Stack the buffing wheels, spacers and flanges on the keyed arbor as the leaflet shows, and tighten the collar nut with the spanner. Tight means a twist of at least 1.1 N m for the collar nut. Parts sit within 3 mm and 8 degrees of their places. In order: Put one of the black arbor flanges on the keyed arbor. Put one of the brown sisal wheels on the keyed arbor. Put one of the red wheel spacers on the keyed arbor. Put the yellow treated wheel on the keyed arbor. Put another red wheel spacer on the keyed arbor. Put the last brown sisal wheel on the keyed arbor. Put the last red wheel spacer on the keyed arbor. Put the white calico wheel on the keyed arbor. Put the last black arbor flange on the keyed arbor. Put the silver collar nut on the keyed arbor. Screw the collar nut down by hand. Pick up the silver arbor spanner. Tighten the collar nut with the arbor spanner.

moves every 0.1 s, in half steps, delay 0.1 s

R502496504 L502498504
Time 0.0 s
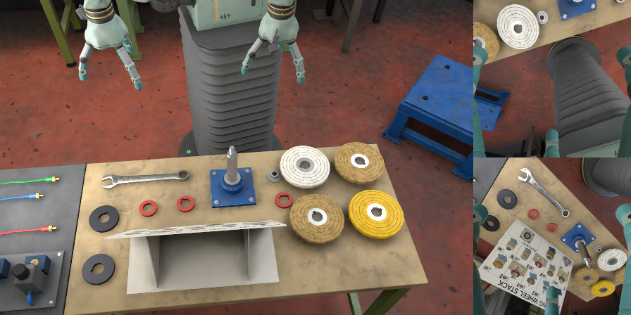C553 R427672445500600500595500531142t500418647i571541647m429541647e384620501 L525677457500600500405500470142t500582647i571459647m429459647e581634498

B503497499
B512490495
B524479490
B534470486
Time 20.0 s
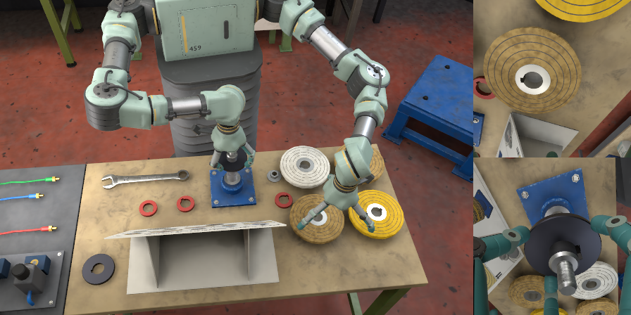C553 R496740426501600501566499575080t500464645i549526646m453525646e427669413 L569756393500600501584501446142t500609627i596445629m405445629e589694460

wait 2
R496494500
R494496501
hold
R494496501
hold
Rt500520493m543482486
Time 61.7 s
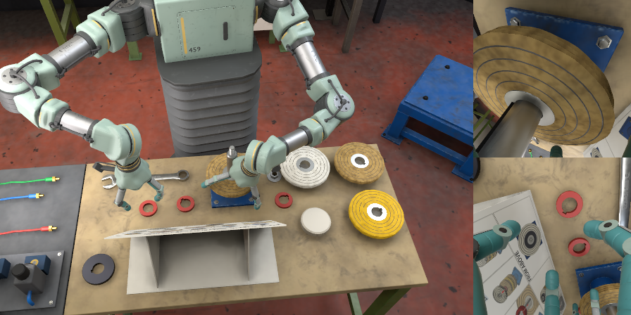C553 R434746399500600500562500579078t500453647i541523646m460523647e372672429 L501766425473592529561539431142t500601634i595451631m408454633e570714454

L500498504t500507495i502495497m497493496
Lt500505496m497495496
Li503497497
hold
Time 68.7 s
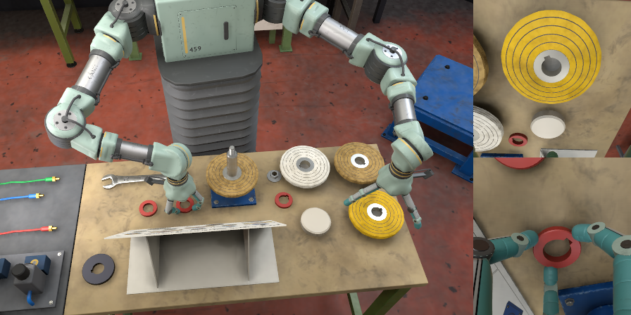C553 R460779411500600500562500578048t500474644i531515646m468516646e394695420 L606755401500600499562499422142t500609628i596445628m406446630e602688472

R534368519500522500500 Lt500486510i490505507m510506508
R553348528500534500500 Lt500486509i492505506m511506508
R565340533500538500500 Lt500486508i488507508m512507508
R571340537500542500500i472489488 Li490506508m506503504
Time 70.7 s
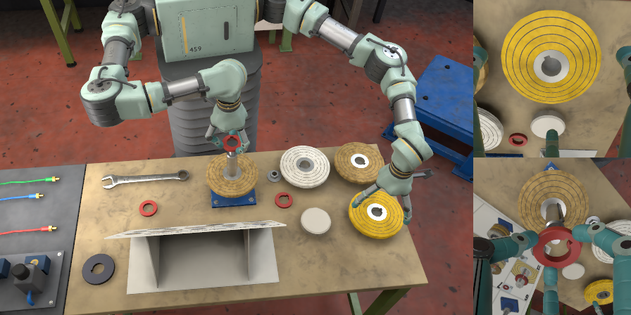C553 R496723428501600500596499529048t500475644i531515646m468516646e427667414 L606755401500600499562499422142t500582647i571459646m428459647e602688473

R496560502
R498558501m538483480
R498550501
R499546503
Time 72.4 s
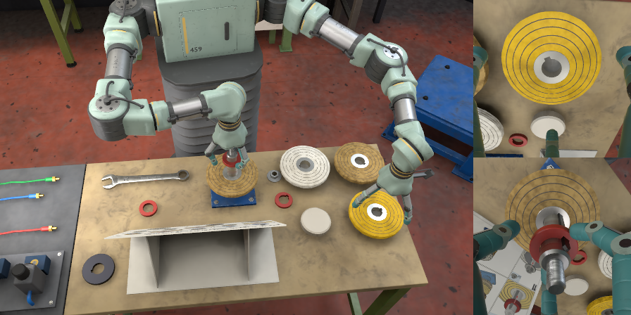C553 R497741429502600500595498530063t500449647i531512645m468512645e427678413 L606755401500600499562500422142t500582647i571459646m428459647e602688473

Rt500477495
Rt500484496
Rt500488497i478495492m522497493
Rt500491498
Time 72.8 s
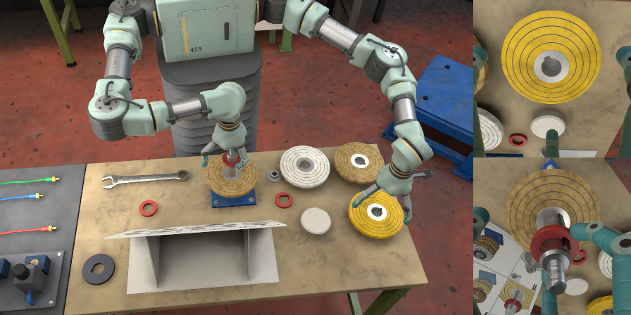C553 R497741429502600500595498530084t500418641i531512645m469513645e427678413 L606755401500600499562499422142t500582647i571459646m428459647e602688473

Rt500492498
hold
hold
hold
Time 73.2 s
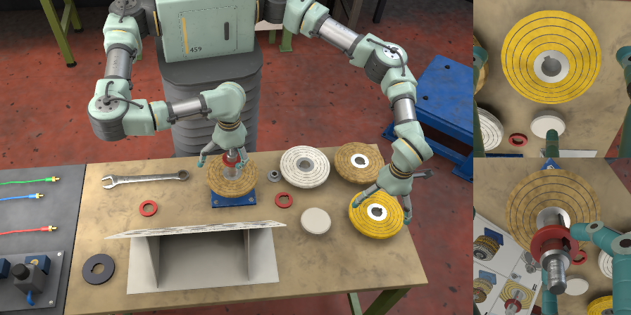C553 R497741429502600500595498530090t500409639i531513645m468513645e427678413 L606755401500600499562499422142t500582647i571459646m428459647e602688472

Rt500509507
Rt500503504
Rt500490495
Rt500479487
Rt500481487
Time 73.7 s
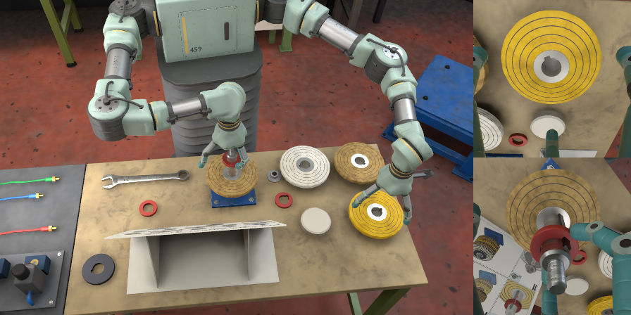C553 R497741429502600500595498530089t500410642i531513645m468513645e427678413 L606755401500600499562499422142t500582647i571459646m428459647e602688473

Rt500488491
Rt500492494
hold
Rt500495495
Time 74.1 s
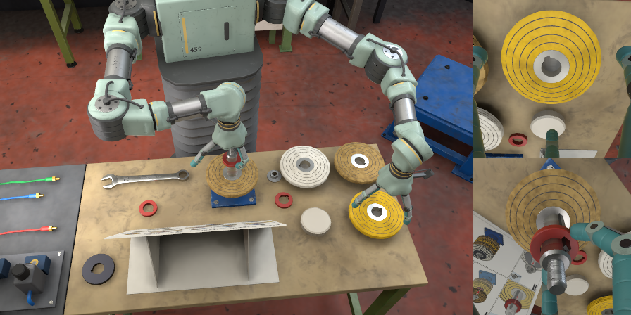C553 R497741429502600500595498530104t500388627i531513645m468513645e427678413 L606755401500600499562499422142t500582647i571459646m428459647e602688473

hold
hold
R494498501503500492500
R491500500506500484500
R491502500509500473500
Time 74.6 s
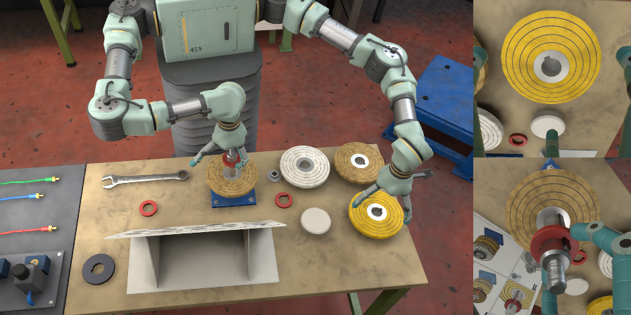C553 R497741429503600500595497530103t500389628i531512645m468513645e427678413 L606755401500600499562499422142t500582647i571459646m428459647e602688473

R489504501510500466500
R488504499512500461500
R489506501511500459500
R491508500513500458500
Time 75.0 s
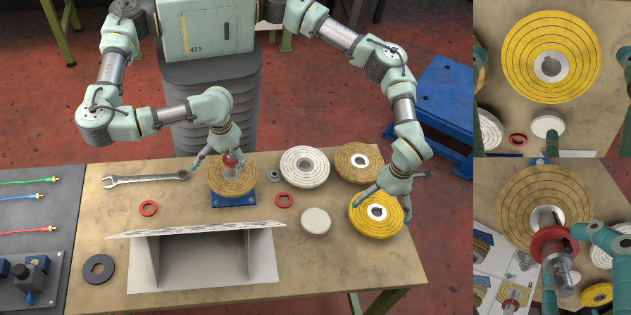C553 R497741429519598505594481529103t500389628i531513645m468513645e416685414 L606755401500600499562499422142t500582647i571459646m428459647e602688472

R491510500513500458500
R491514500512500461500
R491518500511500464500
R494528501508500474500
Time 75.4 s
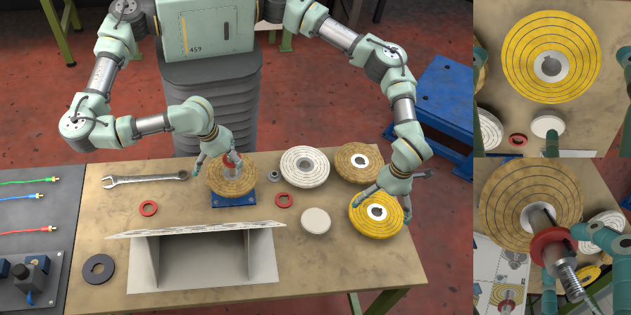C553 R497743429539591512587459527104t500389628i531513645m469513645e404696417 L606755401500600499562499422142t500582647i571459646m428459647e602688473

R494540501
R495550503
R496554502
R496552502
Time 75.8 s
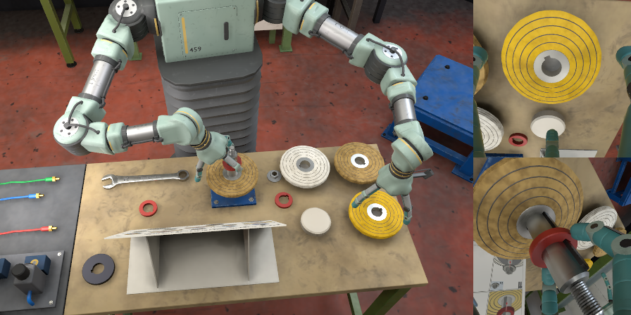C553 R497749429549586515582448526104t500389628i531513645m469513645e398706422 L606755401500600499562499422142t500582647i571459646m428459647e602688472

R496548502
R495538503
R495528503
R496516502
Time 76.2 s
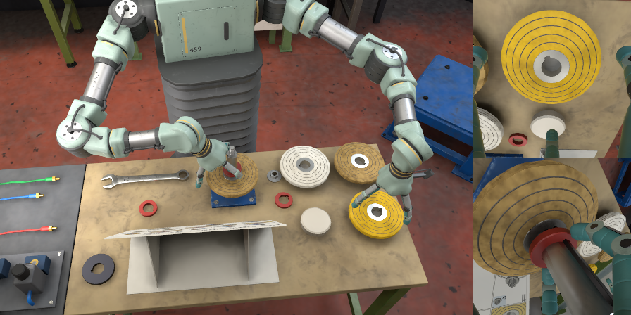C553 R497756429549586515582448526104t500389628i531513645m468513645e397710423 L606755401500600499562499422142t500582647i571459646m428459647e602688472

hold
hold
hold
hold
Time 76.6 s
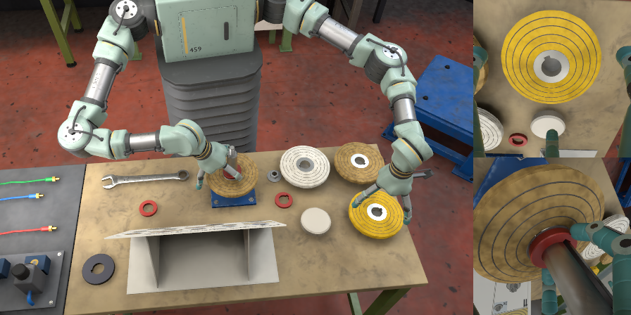C553 R497758429549586515582448526103t500389628i531513645m468513645e397711424 L606755401500600499562499422142t500582647i571459646m428459647e602688472

Rt500495495i513508500m487508500
Ri514508501m486508501
Ri516509501m485509501
Rt500495496i512508500m488508500
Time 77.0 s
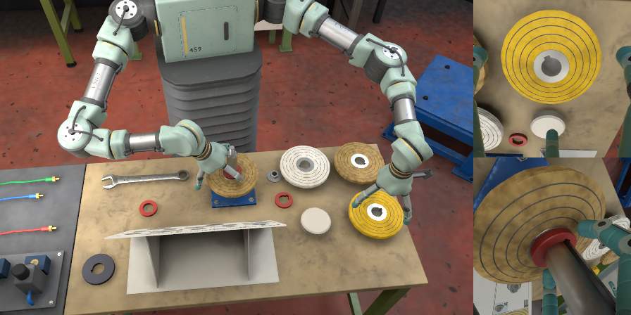C553 R496758429549586515582449526119t500387626i541518646m459519646e397711424 L606755401500600499562499422142t500582647i571459646m428459647e602688472

Rt500495495i502504500m498504500
Rt500497497i497502500m503502500
R498498501t500501501i495501501
Rt500503503m504500501
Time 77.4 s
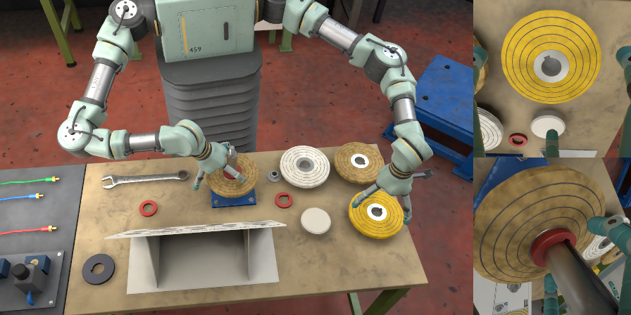C553 R496758429549586515582448526130t500383622i545524646m455525646e397711424 L606755401500600499562499422142t500582647i571459646m428459647e602688472

hold
Rt500502501i499500500
hold
Rt500501500
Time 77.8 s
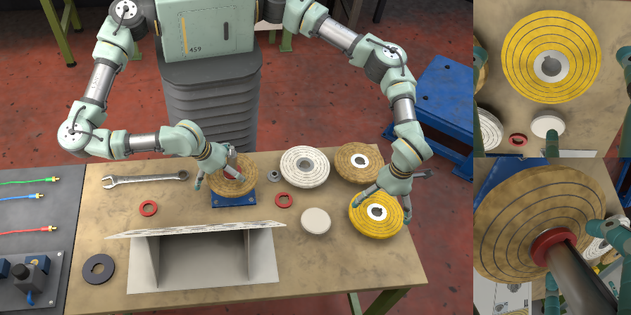C553 R496758428549586515582448526125t500386625i543524647m458525647e397711424 L606755401500600499562499422142t500582647i571459646m428459647e602688473

Rt500502501
hold
R494486501 Lt500509495i507496495m493496495
R488466499 Lt500516490i514492490m487492490
R479432497e481454489 Lm488493490
R468396493 Lt500508494
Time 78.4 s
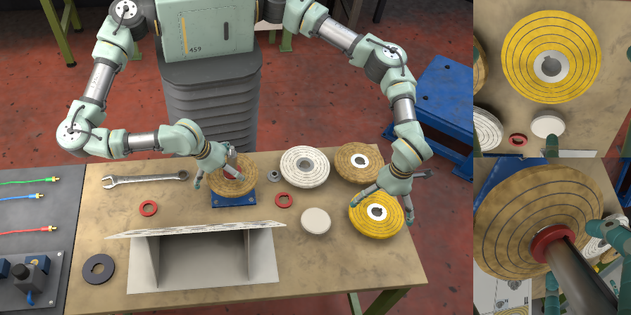C553 R496756428549586515582448526124t500388626i542524647m458525647e397710423 L606755401500600499562499422142t500593640i579454641m421454641e602688473

R458368491
R450354488500502504500
R432380484502508513500
R407436476502514523500
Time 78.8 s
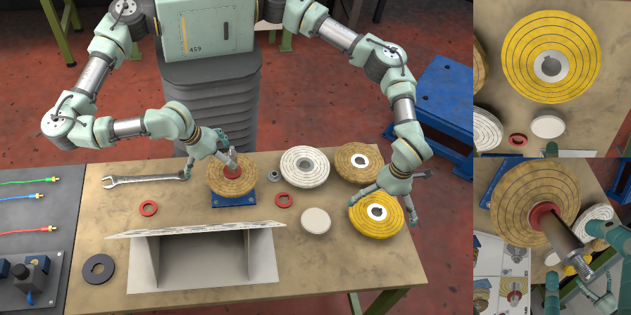C553 R488734426548587514583450525124t500388626i542524647m458525647e391695421 L606754401500600499562499422142t500598636i585451637m416451636e602688473

R385498468503522530500
R375544465501524535500
R370570464500526538500
R370580464498528538500
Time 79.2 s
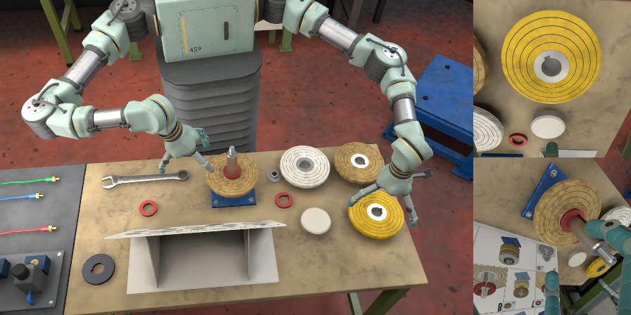C553 R472735421536593511591462515124t500388626i542524647m458525647e383690424 L606755401500600499562499422142t500598636i585451637m416451636e602688472

R372584464498528537500
R372584464496530537500e452496530
R373584465495528536500
R375582465492528535500
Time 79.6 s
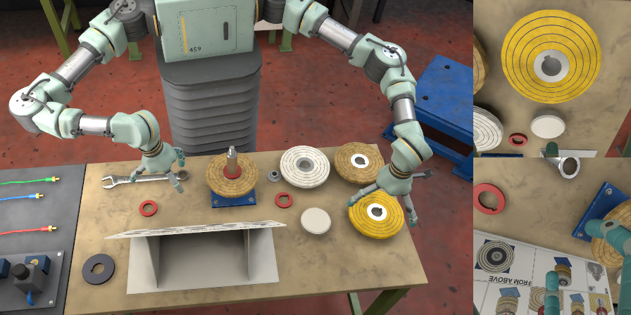C553 R449751414516599505599484499124t500388626i542524647m458525647e372689430 L606755401500600499562499422142t500598636i585451637m416451636e602688472

R391572470492524530500
R414556477494520525500
R442536486497514517500
R468518493498508510500
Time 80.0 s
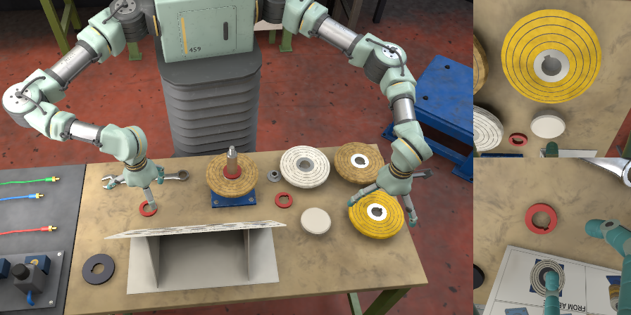C553 R434761409502600501599498487124t500388626i542524647m458525647e368690434 L606754401500600499562499422142t500598636i585451637m416451636e602688472

hold
hold
hold
hold
L496532502500504500500
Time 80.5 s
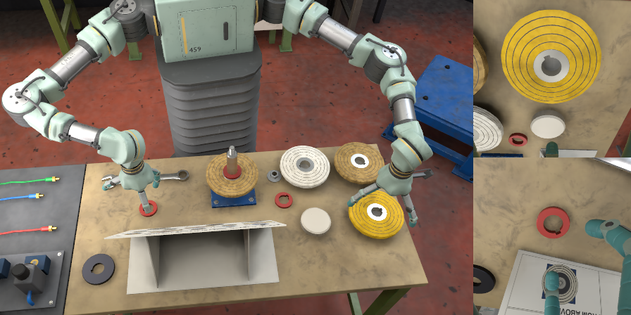C553 R432762409500600500599500486124t500388626i542524647m458525647e367690434 L606754401500600499562499422142t500598636i585451637m416451636e602688472

L496564502502506499500
L496588502
L498586501500504500500
L499568503
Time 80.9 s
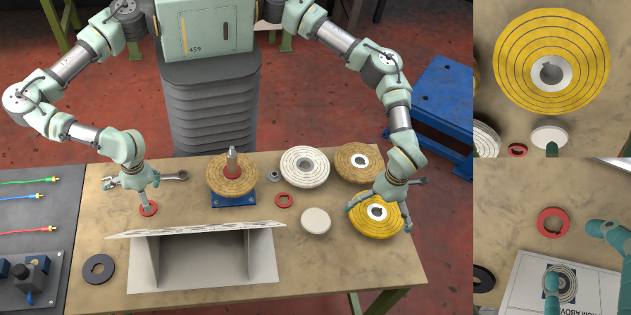C553 R432762409500600500599500486124t500388626i542524647m458525647e367690434 L605764401500600500560500420142t500598636i585451637m416451636e601692471

L499548503
L499526503
R499498503
L499502503500500500500
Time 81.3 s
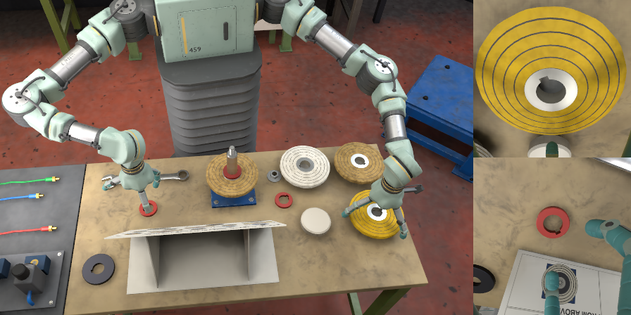C553 R432762409500600500599500486124t500388626i542524647m458525647e367690434 L606772401500600500560500420142t500598636i585451637m416451636e599698470

hold
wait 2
Lt500492506i492505506m506504505
Lt500488508i489507508m509505507
Lt500488508i489507508m509505507
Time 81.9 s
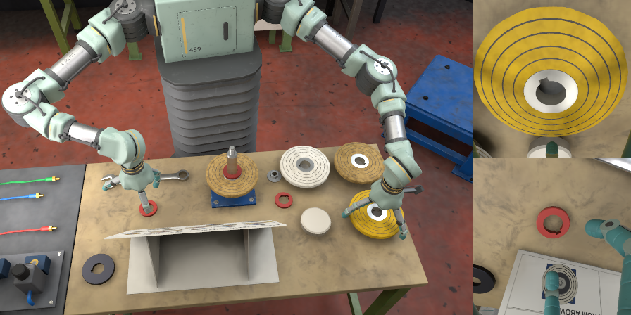C553 R432762409500600500599500486124t500388626i542524647m458525647e367691434 L606772401500600500560500420142t500596638i584451638m416452637e598698470

Lt500489506i490506506m509505507
Lt500492503i501499499m509505505
L496498502t500499500i494504503m504502502
Lt500489503i478513508m518511506
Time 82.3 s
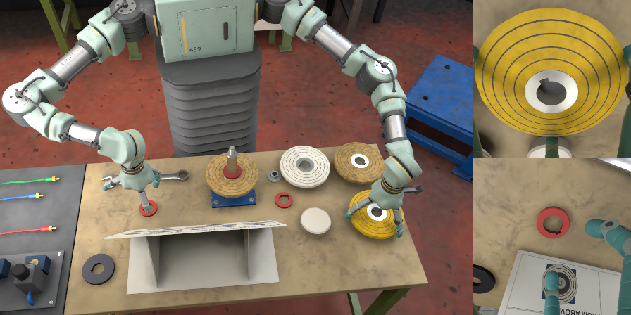C553 R432762409500600500599500486124t500388626i542524647m458525647e367691434 L606772401500600500560500420142t500585645i576455643m425457644e598698470

Lt500477505i462523509m532520507
Lt500472506i457525508m538522507
Lt500472506
hold
Lm536521506
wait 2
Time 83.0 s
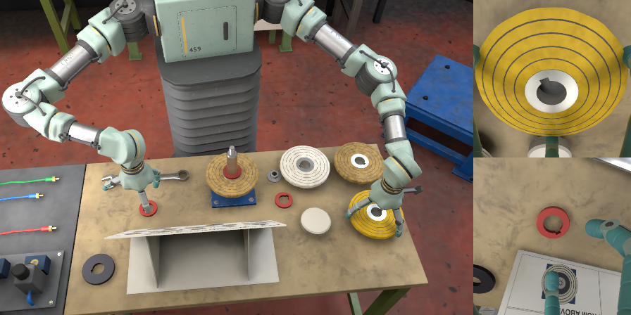C553 R432762409500600500599500486124t500388626i542524647m458525647e367691434 L605772401500600500560500420142t500584644i575457644m428458645e598698470

Rt500532519i496498500m504497500 L497476504
Rt500542521 L491450504500498500500
Rt500536515 L461418512498488501500
Rt500523504i498499500 L426398522500476500500
Rt500515501 L391394532500464500500
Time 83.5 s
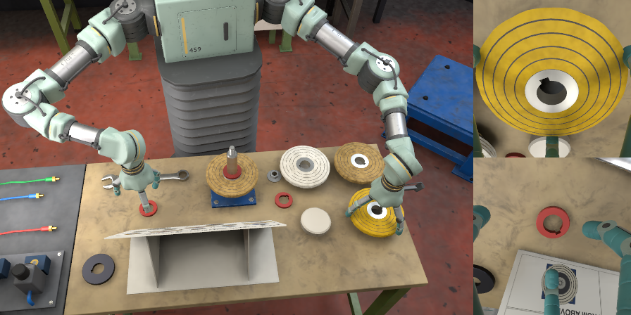C553 R432762409500600500599500486094t500426646i539523647m461522647e367691434 L604767401500600500561500421142t500584644i575457644m427458645e600695471

Rt500514500 L370400538500458500500
Rt500514500 L360408540500454500500e504478500
Rt500514500 L355414540500454500500e496482491
Rt500512500 L353414541501454502500e484486476
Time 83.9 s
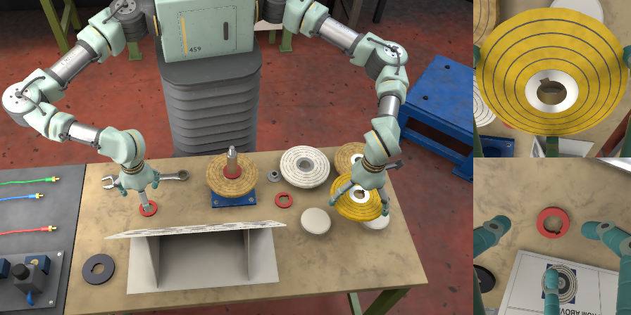C553 R432762409500600500599500486080t500444647i538522647m461522647e367691434 L586752406500600500576499435142t500584644i574457644m427458645e604689475

Rt500506499i490494498m510494498 L353414539501454502500
Rt500502500i499500500m500500499 L353414541501454502500t501471506i460524507
Rt500501500i502501500 L353416541501454502500
L353416541501454502500
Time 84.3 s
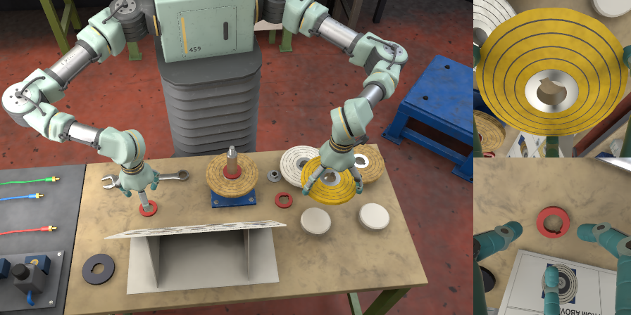C553 R432762409500600500599500486065t500455646i533519646m466519646e367690434 L563739412500600499590500455142t500584644i575457644m427458645e602686471

L352420542501454502500
L349428541501454502500
L345438543501454502500
L342454544501454502500e402486420
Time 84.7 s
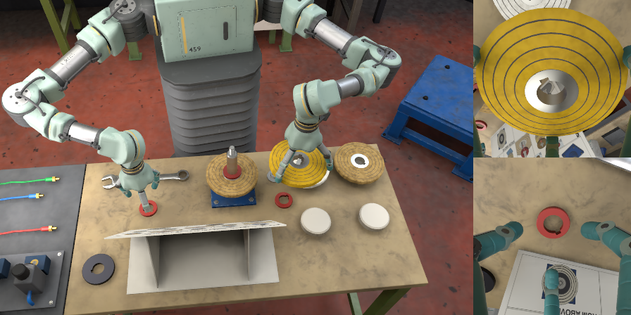C553 R432762409500600500599500486072t500456647i538522646m462522646e367690434 L537726418500600499598500482142t500584644i574457644m427458645e590683459

L340466545501454502500t501471506i460525507m535520506e398486425
L340482545501456502500e388490427
L348492544501458502500
L374498538501464502500
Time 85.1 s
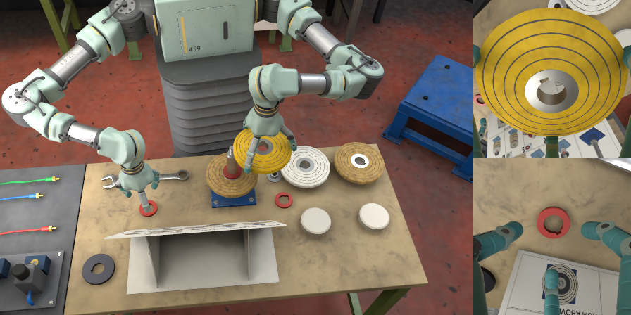C553 R432762409500600500599500486072t500456647i538522646m462522646e367690434 L515721424500600499600500504142t500584644i575457644m427458645e578681450

L407500529501472502500e426502465
L446498517
L476498509
hold
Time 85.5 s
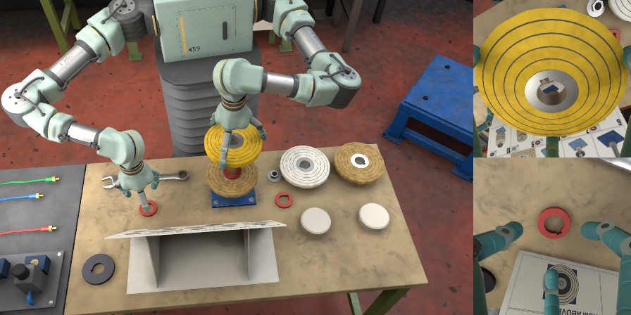C553 R432762409500600500599500486072t500456647i538522646m462522646e367690434 L498721429500600500598500521142t500584644i575457644m427458644e564681443

hold
hold
hold
Lt501470507m534520507
hold
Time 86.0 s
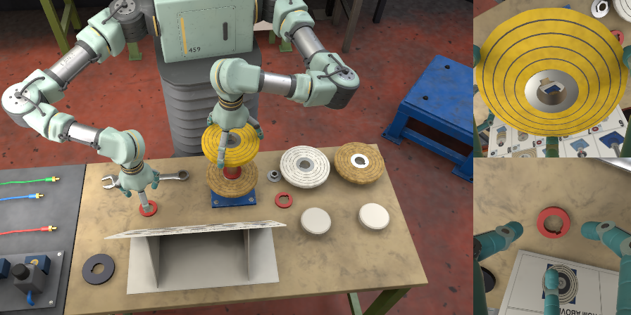C553 R432762409500600500599500486072t500456647i538522646m462522646e367691434 L497721429499600500598501522142t500584644i574457644m427458644e563681442

R504496503 L506498504
hold
hold
Lt501470506i461526507
hold
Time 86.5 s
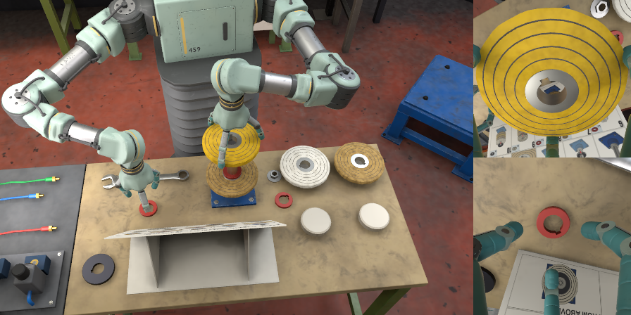C553 R432762409500600500599500486072t500456647i538522646m462522646e367691434 L497722429499600500598501522142t500585645i574458644m427459645e564681442

hold
L502518504501502497500
L504538505501504497500
L504556505
L504558503t501470506
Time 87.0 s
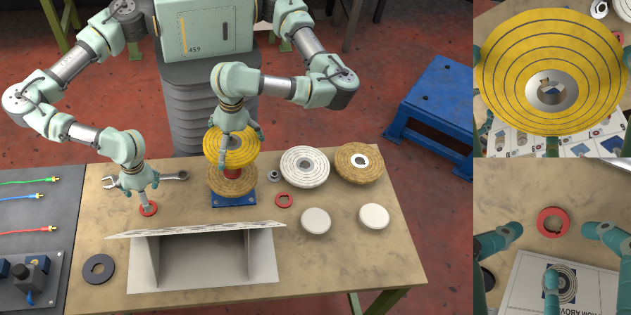C553 R432762409500600500599500486072t500456647i538522646m462522646e367691434 L497725429500600500598500520142t500584644i575458644m427458645e564682442

L502552504t501470507
L502546504t501470507
L502554504t501470506
L502566504t501469506
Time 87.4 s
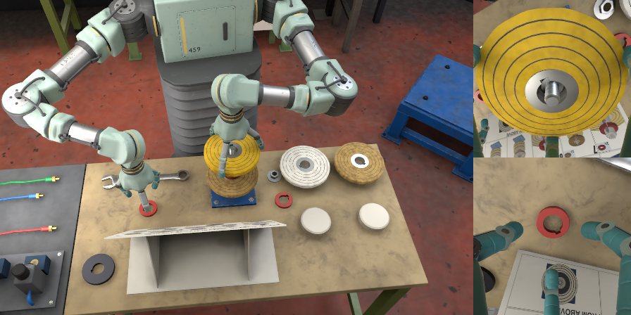C553 R432762409500600500599500486072t500456647i538522646m462522646e367691434 L498734429500600500598500520142t500585645i575458644m427458645e564689443

L502578504t501469506i462525507
L502578504t501469507m533520507
L502564504t501469507
L502544504t501469507
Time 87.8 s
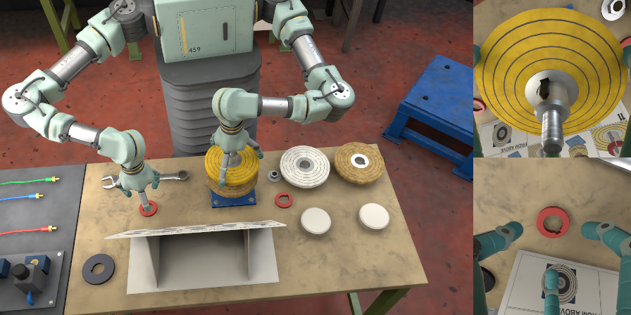C553 R432762409500600500599500486072t500456647i538522646m462522646e367691434 L498746429500600501598500520142t500585645i575458644m427458644e565696445

L502522504t501469506i462526507
L502508504t502469506
Lt502469507
Lt502469507
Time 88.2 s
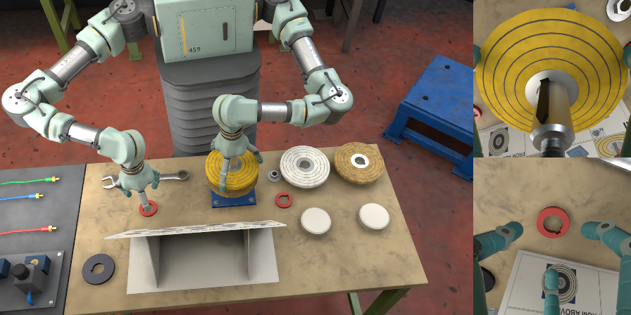C553 R432762409500600500599500486072t500456647i538522646m462522646e367691434 L498750429500600500598500520142t500585644i574458644m427459644e565700446

Lt502469507
Lt502469506
Lt500513493i477515507m520512506
Lt500516491
Lt500517490m520511506
Lt500510494i478511507m522508506
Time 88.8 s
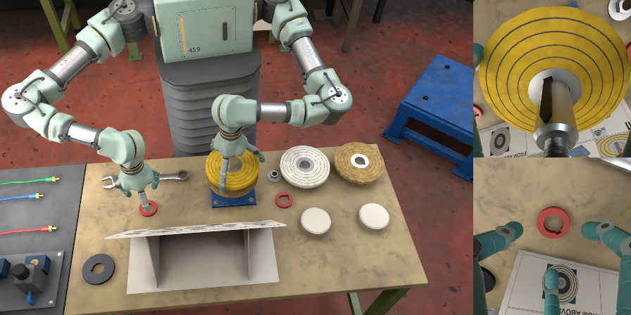C553 R432762409500600500599500486072t500456647i538522646m462522646e367691434 L497750429500600500598500520142t500597638i574461645m426462645e565701446

Lt500498501
Lt500493505i478509506
hold
hold
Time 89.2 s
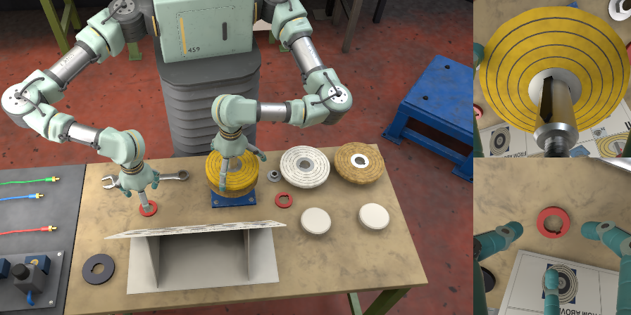C553 R432762409500600500599500486072t500456647i538522646m462522646e368691434 L497750429500600500598500520142t500597638i574461645m426461645e565701446

hold
hold
L506496504502500490500
L505494502503500483500
L504494503505500473500
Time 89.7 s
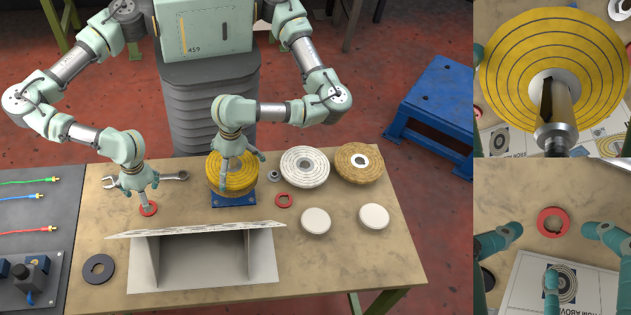C553 R432762409500600500599500486072t500456647i538522646m462522646e368691434 L497750429502600501598498520142t500595640i574460645m426461645e564700446

L501496502506500466500
L499502503506500466500
L501506502507500468500e436450473
L502504504505500478500
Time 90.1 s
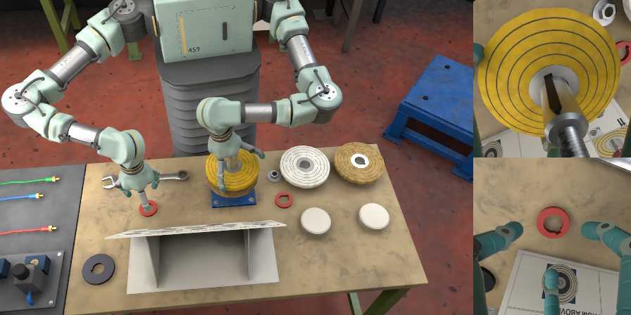C553 R432762409500600500599500486072t500456647i538522646m462522646e368691434 L497750429518598504596482519142t500595640i574461645m426461645e556694441

hold
hold
hold
hold
